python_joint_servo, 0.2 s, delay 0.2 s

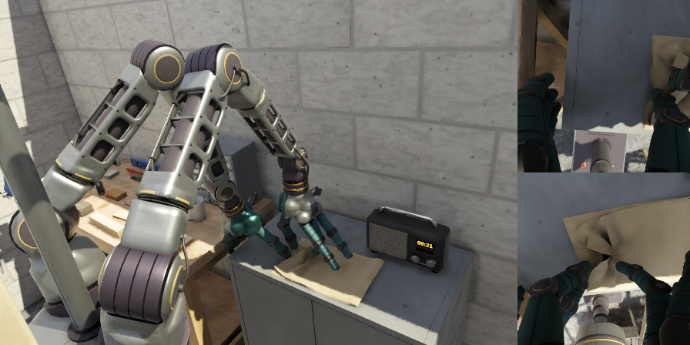R joints -31 55 -32 100 10 34 98, 680 -100 59, -1 -2 -100, -11 -99 2, 52, tips 0 -42 232, 37 164 207, 0 39 234, -37 164 207. L joints -36 55 -31 124 -6 -9 118, 637 74 20, 35 -2 -94, 10 -99 6, 202, tips 0 120 232, 37 -117 235, 0 -117 235, -37 -117 235. Torso joints 220. Camera -234 -768 935, 67 60 -44, 61 -78 -13
right.servo_j([-0.534, 0.964, -0.567, 1.749, 0.170, 0.586, 1.710])
right.gripper.move(0.052)
right.move_thumb(0.000, -0.042, 0.232)
right.move_index(0.037, 0.164, 0.207)
right.move_middle(0.000, 0.039, 0.234)
right.move_ring(-0.037, 0.164, 0.207)
left.servo_j([-0.625, 0.952, -0.544, 2.167, -0.099, -0.158, 2.064])
left.gripper.move(0.202)
left.move_thumb(0.000, 0.120, 0.232)
left.move_index(0.037, -0.117, 0.235)
left.move_middle(0.000, -0.117, 0.235)
left.move_ring(-0.037, -0.117, 0.235)
torso.move(0.220)

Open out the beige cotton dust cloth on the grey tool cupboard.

right.servo_j([-0.508, 0.986, -0.556, 1.752, 0.176, 0.554, 1.695])
right.gripper.move(0.053)
right.move_middle(0.000, 0.040, 0.234)
left.servo_j([-0.648, 0.968, -0.561, 2.161, -0.087, -0.147, 2.068])
left.move_thumb(0.000, 0.116, 0.233)
left.move_index(0.037, -0.117, 0.234)
left.move_middle(0.000, -0.117, 0.234)
left.move_ring(-0.037, -0.117, 0.234)
